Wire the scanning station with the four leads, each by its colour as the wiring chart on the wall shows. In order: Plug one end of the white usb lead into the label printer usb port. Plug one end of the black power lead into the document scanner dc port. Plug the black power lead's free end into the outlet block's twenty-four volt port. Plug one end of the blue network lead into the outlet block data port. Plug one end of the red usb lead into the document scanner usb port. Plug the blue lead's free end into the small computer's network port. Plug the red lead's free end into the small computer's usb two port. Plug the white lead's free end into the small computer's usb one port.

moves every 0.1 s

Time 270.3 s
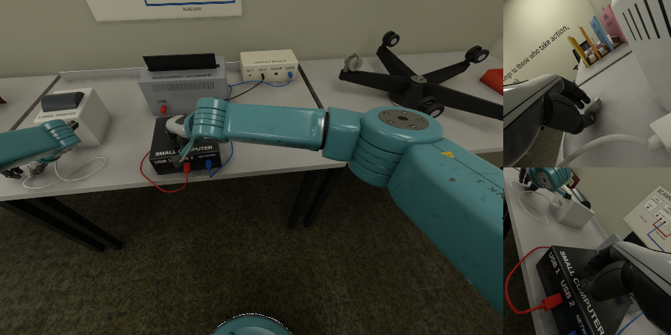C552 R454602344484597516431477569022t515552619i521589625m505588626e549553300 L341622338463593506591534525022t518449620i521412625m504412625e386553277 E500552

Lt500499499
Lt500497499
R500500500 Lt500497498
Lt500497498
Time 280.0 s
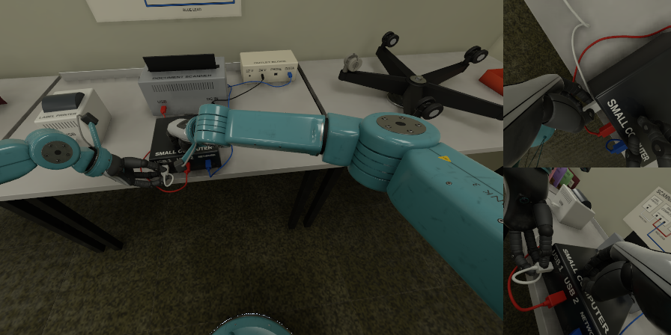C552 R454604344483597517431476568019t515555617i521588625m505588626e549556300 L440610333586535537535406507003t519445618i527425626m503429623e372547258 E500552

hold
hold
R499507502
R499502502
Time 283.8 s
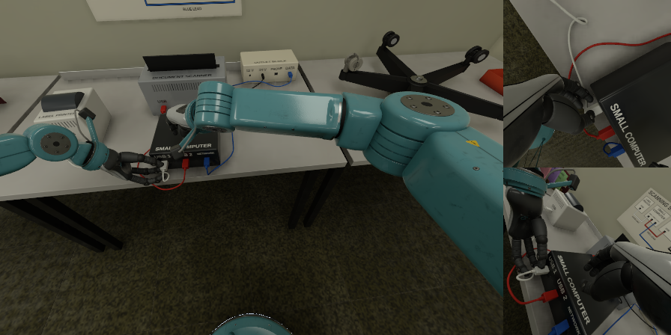C552 R458593342484597516433477571022t515552619i521588625m505588626e555548301 L437610337586535537535406507020t518448618i528415625m503410624e372546259 E500552

R528481487500510500500 L480489489i497499500m501501501
R531479485499512499500e524487502 L480483486499502501500i496501501m501501502
R533478485499514499500e522485501 L480476483498505505500i495501500
R534478485499515499500e521486500 L481472482497509509500
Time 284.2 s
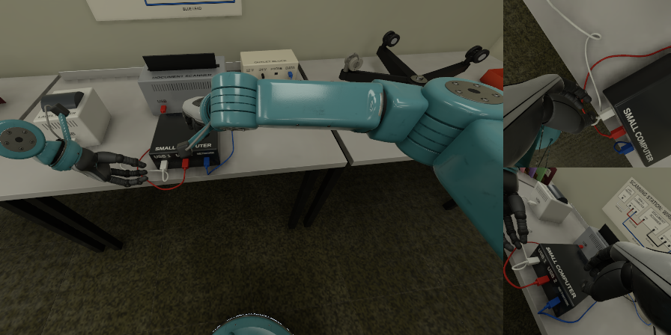C552 R472583336488597519447478582022t515552619i521589625m505588626e565544302 L428602330586538534538408507022t518449620i524412626m504412625e369543250 E500552

R534478485499515499500e519487499 L483472483497512511500
R534478485499515499500e517486498 L485474485497513512500i499500500
R532478485499514499500e515486498 L486475487498513513500
R530479485499513499500e514486498 L488476487498513513500
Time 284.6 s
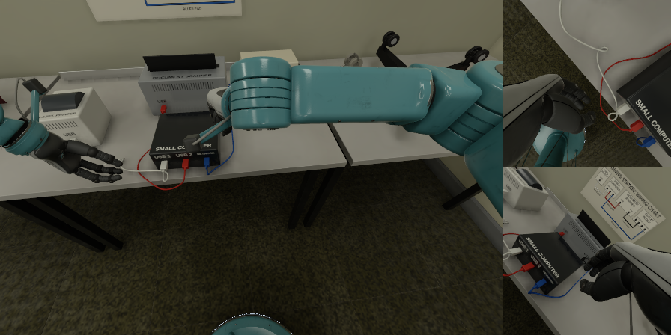C552 R487574330492598520465478591022t515552619i521588625m505588626e573539301 L421592323583553518554416502022t518449620i522412625m504412625e367539247 E500552

R528482487499511499500 L489478487498513513500
R525484488499508499500 L490478488499513513500
R522486490499506499500 L490477487500513513500
R518488492500505499500 L490477486501513512500
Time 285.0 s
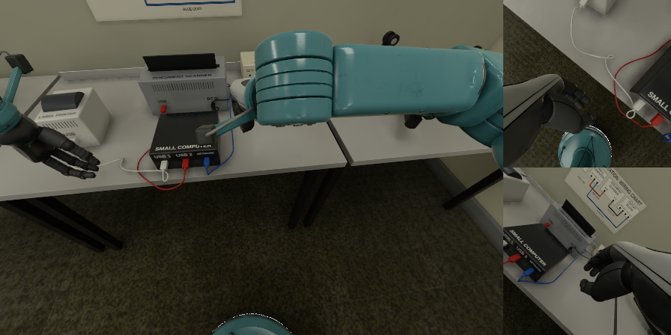C552 R498566325495598521477479595022t515552619i521589625m505588626e579534300 L416583316573569503568428492022t518449620i521412625m504412625e367536247 E500552

R510493495 L489476485501513512500
R503497498 L489475484501512512500
L489475485502510510500
L490479487501507507500
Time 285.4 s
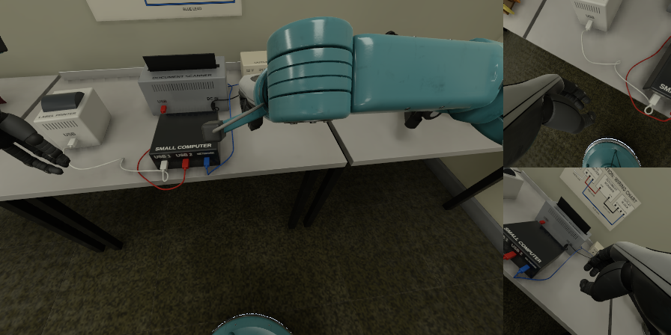C552 R500565323496598521479479595022t515552619i521589625m505588626e580533300 L411573310560580493577440478022t518449620i521412625m504412625e367534244 E500552

L495488492500504503500
L499496497500502501500
hold
hold
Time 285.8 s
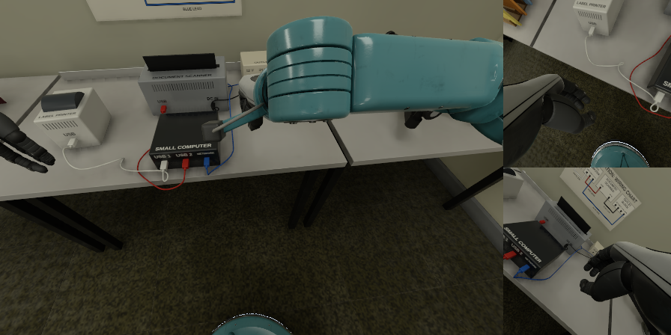C552 R500565323496598521479479595022t515552619i521589625m505588626e580533300 L409569307557582491578443475022t518449620i521412625m504412625e366533243 E500552

hold
hold
hold
L501499499
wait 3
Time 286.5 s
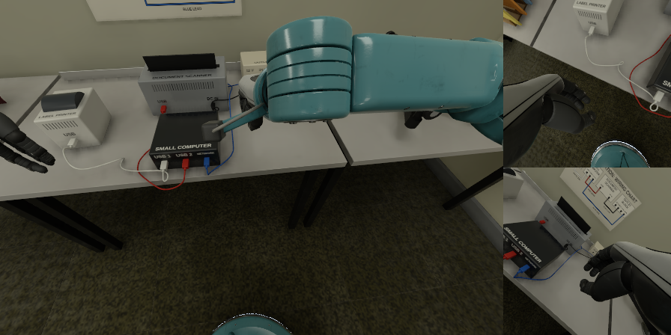C552 R500565323496598521479479595022t515552619i521589625m505588626e580533300 L409569307557582491578443475022t518449620i521412625m504412625e366533243 E500552

hold
hold
hold
hold
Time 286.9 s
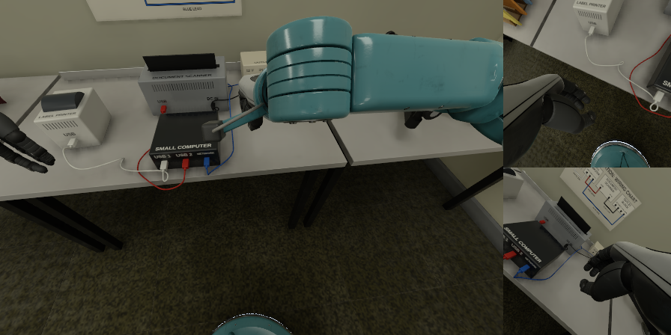C552 R500565323496598521479479595022t515552619i521589625m505588626e580533300 L409569307557582491578443475022t518449620i521412625m504412625e366533243 E500552

hold
hold
hold
hold
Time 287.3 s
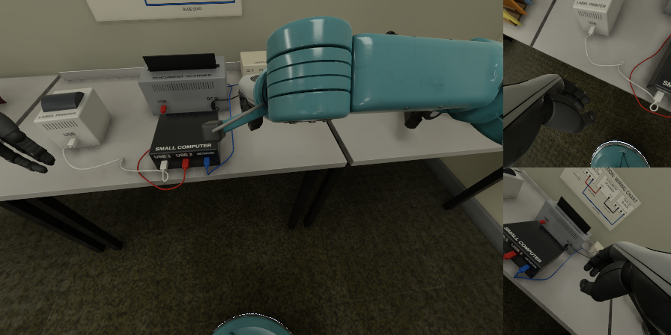C552 R500565323496598521479479595022t515552619i521589625m505588626e580533300 L409569307557582491578443475022t518449620i521412625m504412625e366533243 E500552

done
